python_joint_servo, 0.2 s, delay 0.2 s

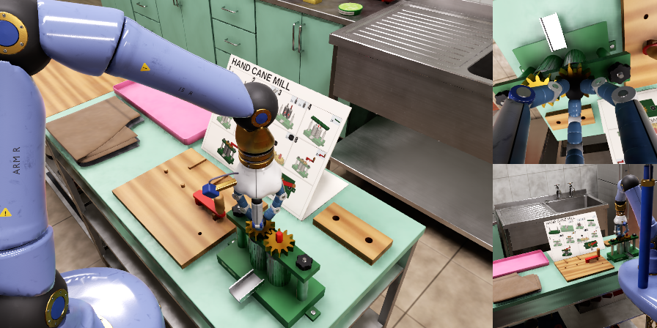R joints -39 22 -53 115 22 53 -69, 453 -34 156, 0 0 -100, 71 70 0, 18, tips 0 -16 146, 14 8 146, -16 9 146. Torso joints 585. Base. Camera 116 -414 720, 49 59 -64, 74 -67 -5
arm.servo_j([-0.687, 0.389, -0.922, 2.001, 0.384, 0.933, -1.209])
arm.gripper.move(0.018)
arm.move_thumb(0.000, -0.016, 0.146)
arm.move_index(0.014, 0.008, 0.146)
arm.move_middle(-0.016, 0.009, 0.146)
torso.move(0.585)
base.move(0.000, 0.000, 0.000)

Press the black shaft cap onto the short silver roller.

arm.servo_j([-0.674, 0.402, -0.910, 2.010, 0.398, 0.915, -1.221])
arm.gripper.move(0.003)
arm.move_thumb(0.000, 0.000, 0.137)
arm.move_index(-0.008, -0.003, 0.132)
arm.move_middle(0.005, -0.003, 0.133)
